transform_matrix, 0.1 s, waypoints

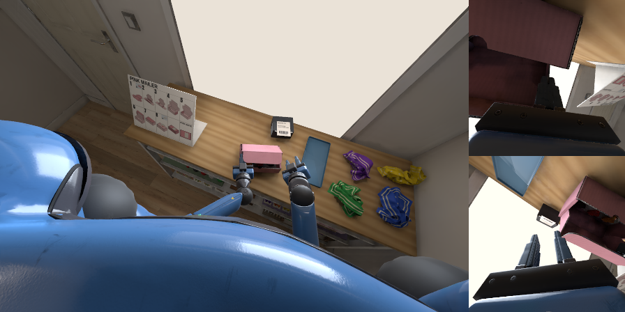R 481 -158 184, 85 5 -52, -38 74 -55, 31. L 491 71 104, 94 22 -27, -25 97 -6, 2. Camera 92 16 874, 45 11 -88, 24 -97 0
right matrix: -0.358 -0.380 0.853 0.481 -0.667 0.744 0.052 -0.158 -0.654 -0.550 -0.520 0.184; gripper: 0.031
left matrix: -0.243 -0.247 0.938 0.491 -0.123 0.967 0.222 0.071 -0.962 -0.061 -0.265 0.104; gripper: 0.002

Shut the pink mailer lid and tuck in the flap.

right matrix: -0.268 -0.496 0.826 0.479 -0.808 0.583 0.088 -0.146 -0.525 -0.644 -0.557 0.188
left matrix: -0.246 -0.248 0.937 0.492 -0.125 0.967 0.223 0.071 -0.961 -0.063 -0.269 0.105; gripper: 0.000
